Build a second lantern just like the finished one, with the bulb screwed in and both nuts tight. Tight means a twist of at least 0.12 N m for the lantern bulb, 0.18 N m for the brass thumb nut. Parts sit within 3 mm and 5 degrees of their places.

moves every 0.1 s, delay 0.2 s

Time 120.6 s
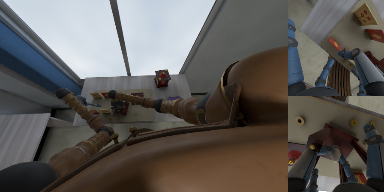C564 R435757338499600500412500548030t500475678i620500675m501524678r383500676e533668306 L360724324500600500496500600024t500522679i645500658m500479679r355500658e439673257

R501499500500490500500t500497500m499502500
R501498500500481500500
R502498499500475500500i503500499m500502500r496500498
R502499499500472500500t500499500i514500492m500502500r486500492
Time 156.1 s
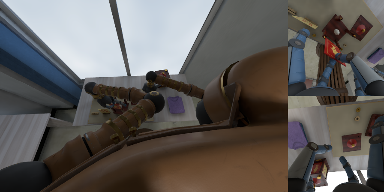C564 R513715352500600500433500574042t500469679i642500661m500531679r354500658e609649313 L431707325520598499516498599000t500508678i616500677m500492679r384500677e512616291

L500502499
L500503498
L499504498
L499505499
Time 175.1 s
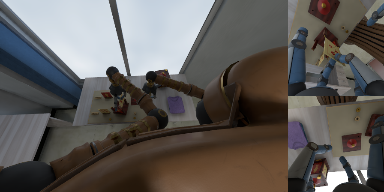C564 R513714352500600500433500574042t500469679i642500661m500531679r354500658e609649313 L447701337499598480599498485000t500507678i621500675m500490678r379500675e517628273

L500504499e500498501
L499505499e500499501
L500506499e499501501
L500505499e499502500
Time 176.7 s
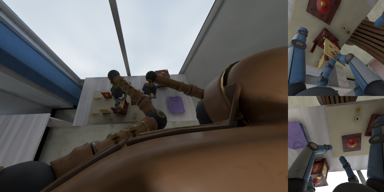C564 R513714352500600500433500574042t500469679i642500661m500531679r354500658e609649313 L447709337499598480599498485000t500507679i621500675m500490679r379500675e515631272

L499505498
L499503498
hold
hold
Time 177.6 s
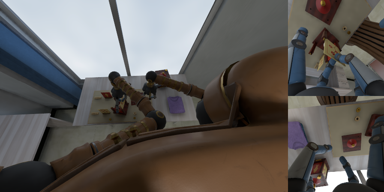C564 R513714352499600500433500574042t500469679i642500661m500531679r354500658e609649313 L447713337499598480599498485000t500507679i621500675m500490679r379500675e514632271

L500518498
L500519498501500500500
L500520499
L500520499
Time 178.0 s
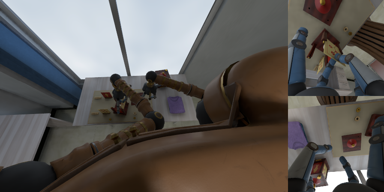C564 R513714352500600500433500574042t500469679i642500661m500531679r354500658e609649313 L447722337499598479599498485000t500507679i621500675m500490679r379500675e512636270

L500520499
L499519499
L499517499e495503502
L500514499
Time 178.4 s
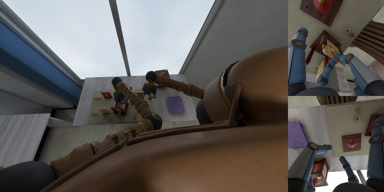C564 R513714352500600500433500574042t500469679i642500661m500531679r354500658e609649313 L448730337499598480599498485000t500507679i621500675m500490679r379500675e510638270

L500511499
L499509499
L499506499
hold
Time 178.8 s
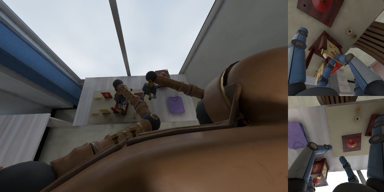C564 R513714352500600500433500574042t500469679i642500661m500531679r354500658e609649313 L448737337499598480599498485000t500507679i621500675m500490679r379500675e508640270

hold
hold
L499500499
L500502499
L500502499
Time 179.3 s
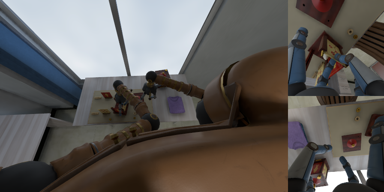C564 R513714352500600500433500574042t500469679i642500661m500531679r354500658e609649313 L447738337499598480599498485000t500507679i621500675m500490679r379500675e508640270

L499502499
hold
L500501499
L500501499
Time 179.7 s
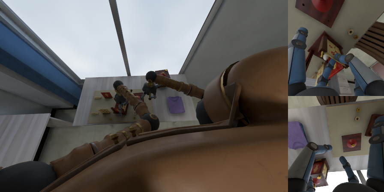C564 R513714352500600500433500574042t500469679i642500661m500531679r354500658e609649313 L447740337499598480599498485000t500507679i621500675m500490679r379500675e507641270

L499501498
L499501498
L499501498
L499499499
hold
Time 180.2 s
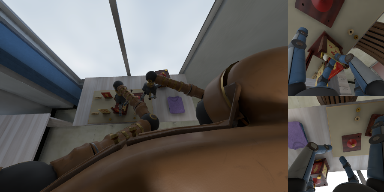C564 R513714352499600500433500574042t500469679i642500661m500531679r354500658e609649313 L447740337499598480599498485000t500507679i621500675m500490679r379500675e507641270

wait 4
Lt500488492m501520487
L499500498t500495497m500508495
Lt500501500m500499500
Lt500501500m500499500
Lt500502500m500499500
Lt500502500m500498500
Lt500505500i502500499m500496500r498500499
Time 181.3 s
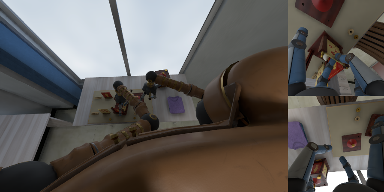C564 R513714352500600500433500574042t500469679i642500661m500531679r354500658e609649313 L447740337499598480599498485001t500509679i621500675m500488679r379500675e507641270

Lt500512500i513500492m500490500r487500492
Lt500510500i514500491m500492500r486500491
Li513500491r487500491
Li512500491m500498500r488500491
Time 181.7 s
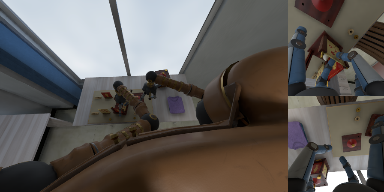C564 R513714352500600500433500574042t500469679i642500661m500531679r354500658e609649313 L447740337499598480599498485018t500519679i630500670m500481679r370500670e507641270

Li511500491r489500491
Li509500493r491500493
Lr495500495
L500498499i503500498
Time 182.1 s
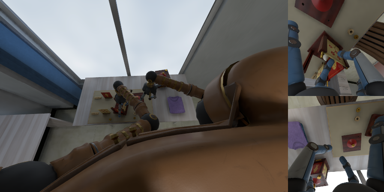C564 R513714352500600500433500574042t500469679i642500661m500531679r354500658e609649313 L447740337499598480599498485022t500520679i642500661m500479679r358500661e507641270

L500497499r499500499
L500496499
L499489499i501500499
L499480499500499500500
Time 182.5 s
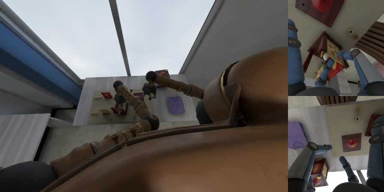C564 R513714352500600500433500574042t500469679i642500661m500531679r354500658e609649313 L447739337499598480599498485022t500520679i645500659m500479679r354500658e507641270

L498471499500498500500
L497465499500497500500
L497466501500496500500
L497471501499496501500
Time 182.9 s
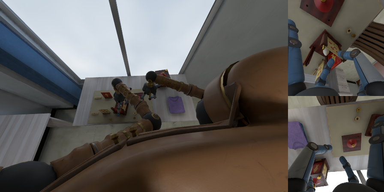C564 R513714352500600500433500574042t500469679i642500661m500531679r354500658e609649313 L447727337499598481599498488022t500520679i644500659m500479679r354500658e511637270

L495480502499494500500
L493488504500493500500
L489495506500491500500
L486497509499489500500
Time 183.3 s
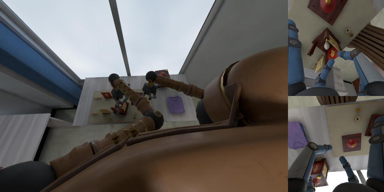C564 R513714352499600500433500574042t500469679i642500661m500531679r354500658e609649313 L445719338500598480600499495022t500520679i644500659m500479679r354500658e512634273

L482498512499486500500
L479499514500485500500
L477499515501484501500e482490529
L476499517501483501500
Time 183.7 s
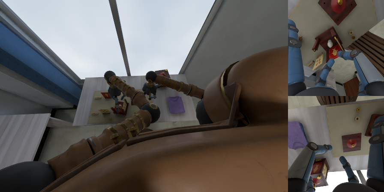C564 R513714352499600500433500574042t500469679i642500661m500531679r354500658e609649313 L438718344505598480599499517022t500520679i644500659m500479679r354500658e506630284

L477498518501483500500
L476498518500484500500
L477498517500484500500
L478499516501483501500
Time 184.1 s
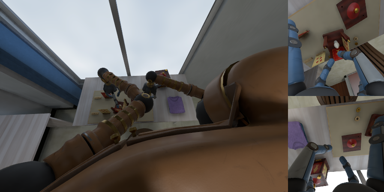C564 R513714352499600500433500574042t500469679i642500661m500531679r354500658e609649313 L429717351509598481592499539022t500520679i644500659m500479679r354500658e499627294

L478499515501483501500
L478499514501484500500
L478500513501484500500
L478502512501483500500
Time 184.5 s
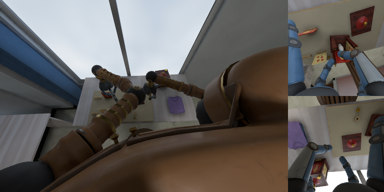C564 R513714352499600500433500574042t500469679i642500661m500531679r354500658e610649313 L418717360513598484577500563022t500520679i644500659m500479679r354500658e486622306

L478504511501483500500
L477505510501483500500e475493514
L477506509501483501500e474494514
L477507509501484501500
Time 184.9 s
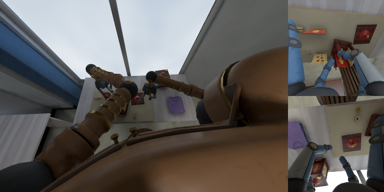C564 R513714352499600500433500574042t500469679i642500661m500531679r354500658e610649313 L409719365517598488558500581022t500520679i644500659m500479679r354500658e475620312

L478509509500484500500
L477511509500483500500
L478512508501483501500
L479512508501484501500
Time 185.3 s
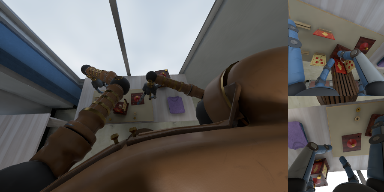C564 R513714352499600500433500574042t500469679i642500661m500531679r354500658e610649313 L400723370519598491538501592022t500520679i644500659m500479679r354500658e467619316

L481513507501485500500
L483514505501486500500
L488515503501488500500
L492516501501491501500
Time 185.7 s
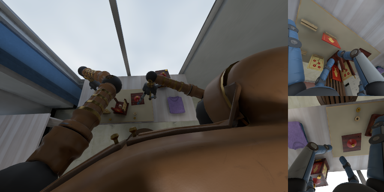C564 R513714352499600500433500574042t500469679i642500661m500531679r354500658e610649313 L391730374521598496512501599022t500520679i644500659m500479679r354500658e453620318

L496518499501493501500
L498521499501494500500e487507496
L499524498501496500500e485508496
L500524498501497500500
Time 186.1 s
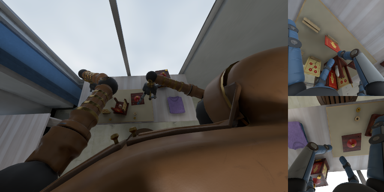C564 R513714352499600500433500574042t500469679i642500661m500531679r354500658e610649313 L389738375521598499500501600022t500520679i644500659m500479679r354500658e448623317

L500520498501497500500
L501514498
L501507498
L500502499
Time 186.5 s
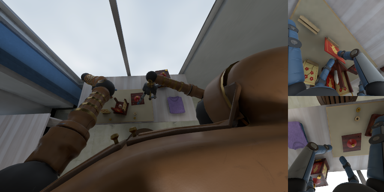C564 R513714352500600500433500574042t500469679i642500661m500531679r354500658e610649313 L389747375521598500496501600022t500520679i644500659m500479679r354500658e444626315

hold
L499499499
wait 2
Lt500498500m500501500
L499500500t500495500m500505500
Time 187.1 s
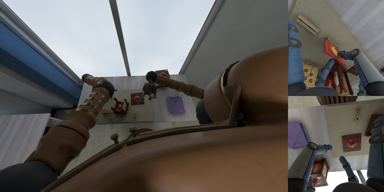C564 R513714352500600500433500574042t500469679i642500661m500531679r354500658e610649313 L389748375521598501496500600022t500520679i644500659m500479679r354500658e443627315

Lt500495500
L499500499500499500500t500495500m500505500
Lt500495500m500505500
Lt500495500m500505500
Lt500495500m500505500
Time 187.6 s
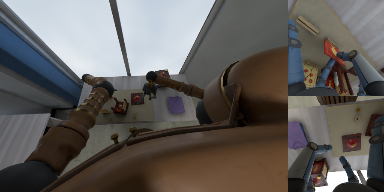C564 R513714352500600500433500574042t500469679i642500661m500531679r354500658e610649313 L389749375521598501495500600011t500515679i644500659m500484679r354500658e442627315

Lt500494500m500506500
Lm500506500
Lt500499499m500502499
Lt500494495i500500499m500510493r502500502
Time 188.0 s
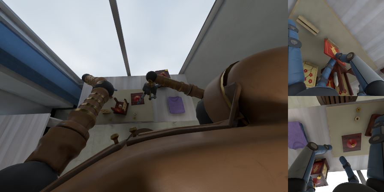C564 R513714352499600500433500574042t500469679i642500661m500531679r354500658e610649313 L389749375521598501495500600000t500509680i644500659m500489680r354500658e442627315

Lt500488491i496500503m500518487r508500506
Lt500484490i492500506m500522485
Li493500506r508500506
L500497499i495500504r508500506
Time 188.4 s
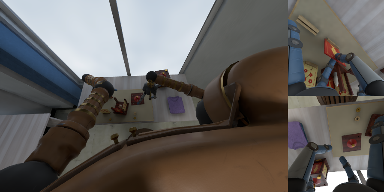C564 R513714352500600500433500574042t500469679i642500661m500531679r354500658e610649313 L389749375521598501495500600000t500508678i639500664m500491678r359500661e442627315

L500494499t500486491i497500502r508500505
L500491499r508500505
L499488499r508500505
L499484499i498500501r508500505
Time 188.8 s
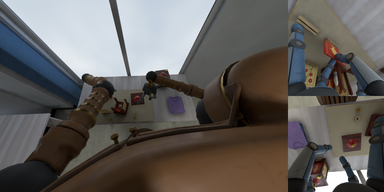C564 R513714352500600500433500574042t500469679i642500661m500531679r354500658e610649313 L389748375521598501495500600000t500507678i632500669m500491678r367500667e443627315

L499478498i497500502r508500505
L501471498i496500502r509500504e511486507
L502463497500501500500i496500502r508500504e516481509
L504457496
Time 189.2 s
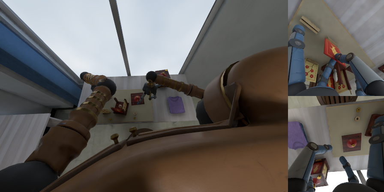C564 R513714352500600500433500574042t500469679i642500661m500531679r354500658e610649313 L389739375520598501495500600000t500507678i628500671m500491678r378500674e449622317

L505454496i496500502
L505456497499501500500i495500502
L505462496
L506467495499501499500i496500502e511483505
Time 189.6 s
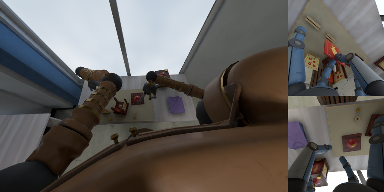C564 R513714352500600500433500574042t500469679i642500661m500531679r354500658e610649313 L391720374520598502496499600000t500507678i623500674m500491678r384500677e460614320

L509472493499502499500i495500502e513485503
L516475492499503499500e518488500
L523478489499503500500
L529480488500503500500
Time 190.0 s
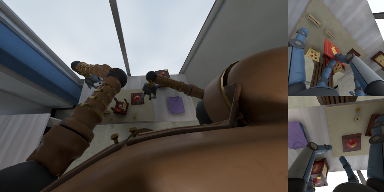C564 R513714352500600500433500574042t500469679i642500661m500531679r354500658e610649313 L395707372520598501499499600000t500507678i617500676m500491678r384500677e468607321

L532483486500504500500
L532486485499505500500
L530490484499504499500
L528494483499504499500
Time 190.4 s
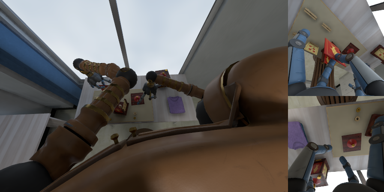C564 R513714352500600500433500574042t500469679i642500661m500531679r354500658e610649313 L406699368520598501503499600000t500507678i615500677m500491678r384500677e480605318

L528498481500504499500e525497487
L529501479500504500500
L530502479500503500500
L530503480499503499500
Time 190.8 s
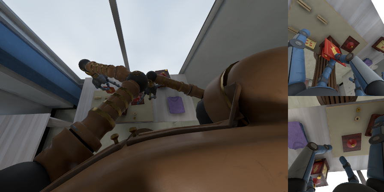C564 R513715352500600500433500574042t500469679i642500661m500531679r354500658e610649313 L420697360520598500510498600000t500507678i615500677m500491678r384500677e497604309

L524503485499503499500
L517504490
L509505494500501500500
L504504497
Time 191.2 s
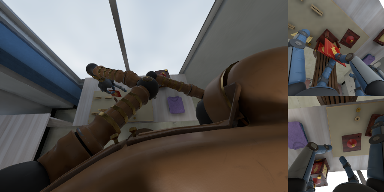C564 R513715352499600500433500574042t500469679i642500661m500531679r354500658e609649313 L431698354520598499514499599000t500507678i615500677m500491678r384500677e504604303

L502504499
L502504500
L501502499
L501499498
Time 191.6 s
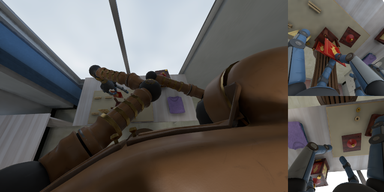C564 R513715352500600500433500574042t500469679i642500661m500531679r354500658e609649313 L434700352520598498515499599000t500507678i615500677m500491678r384500677e507605301

hold
hold
hold
L499500498
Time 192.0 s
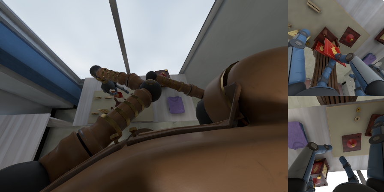C564 R513715352499600500433500574042t500469679i642500661m500531679r354500658e609649313 L435701352520598498515499599000t500507678i615500677m500491678r384500677e507605301

L499501497501500499500
L500501497
L500501497
L500502498501500500500
L500504498
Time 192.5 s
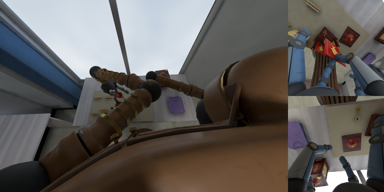C564 R513715352500600500433500574042t500469679i642500661m500531679r354500658e609649313 L435701352521598499515498599000t500507678i615500677m500491678r384500677e507606301

L499505498
L499505499
L499505499
L500505498
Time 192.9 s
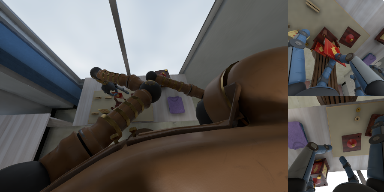C564 R513715352499600500433500574042t500469679i642500661m500531679r354500658e609649313 L435704352521598500515497599000t500507678i615500677m500491678r384500677e507607300

L500504497
L500504498
L500504498
L499503498
